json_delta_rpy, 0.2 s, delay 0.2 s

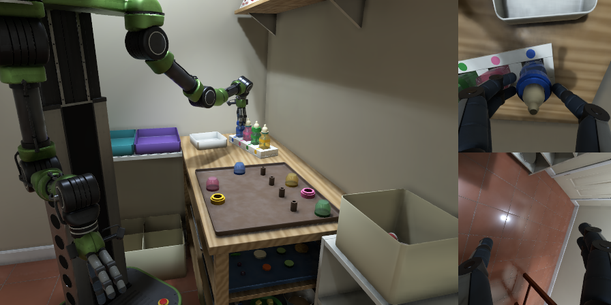R 471 -320 830, 66 -17 -73, 71 -18 68, 126, tips 0 -75 146, 12 74 147, -12 74 147. L 83 912 928, 0 0 -100, -70 71 0, 54, tips 0 35 146, 12 -35 147, -12 -35 147. Base. Camera 994 -642 1350, -51 80 -32, 84 54 0

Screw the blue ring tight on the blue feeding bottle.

{"left": {"position": {"x": 0.5, "y": -0.3, "z": -1.1}, "grip": 0.27, "thumb": {"thumb_x": 0.0, "thumb_y": -1.0, "thumb_z": -0.9}, "middle": {"middle_x": 0.0, "middle_y": -0.3, "middle_z": -0.4}}}
